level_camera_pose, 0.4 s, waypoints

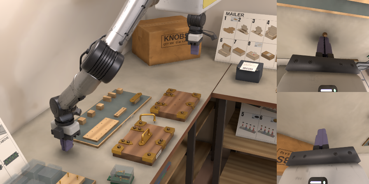R 284 700 1957, 0 100 0, -38 0 -92, 0. L -272 821 1269, 0 100 0, 86 0 -51, 2. Base. Camera 1648, 0 43 90, 100 1 0
R571675739500600500462500408000 L432705567500600500586500449002 B500500500

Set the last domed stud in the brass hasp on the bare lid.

R571675739500600500461500408000 L432701567500600500585500448000
